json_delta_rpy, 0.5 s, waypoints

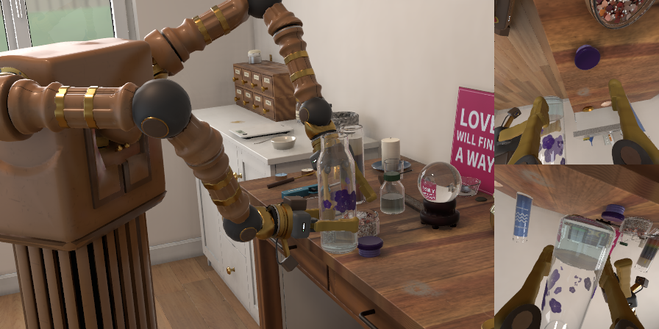R 526 163 129, 63 75 -18, -76 64 0, 71. L 507 284 123, 43 -30 -85, 59 80 2, 100. Camera 950 -1051 591, -44 86 -26, 90 43 -8

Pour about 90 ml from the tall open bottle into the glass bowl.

{"right": {"position": {"x": -0.4, "y": -0.4, "z": 0.7}, "grip": 0.61}, "left": {"position": {"x": -38.8, "y": -35.1, "z": 57.4}, "rotation": {"roll": -19.9, "pitch": -23.7, "yaw": 5.5}}}
